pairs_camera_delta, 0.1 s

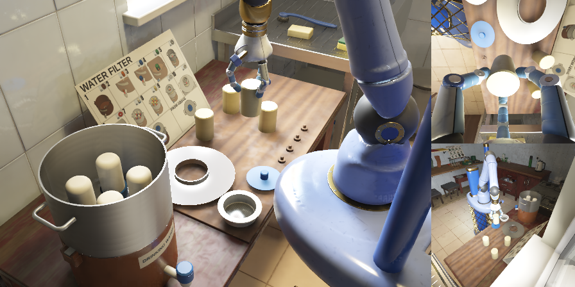R 94 -148 1081, 1 78 62, -48 -54 69, 52, tips 0 -34 146, 29 17 147, -30 17 146. Base. Camera 805, -1 -79 -62

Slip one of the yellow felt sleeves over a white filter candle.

position x=-15 y=-19 z=-39 rotation rx=+0.1 ry=-1.2 rz=-0.8 grip=-15 thumb thumb_x=+0 thumb_y=+9 thumb_z=-2 index index_x=-12 index_y=-5 index_z=-4 middle middle_x=+11 middle_y=-6 middle_z=-3
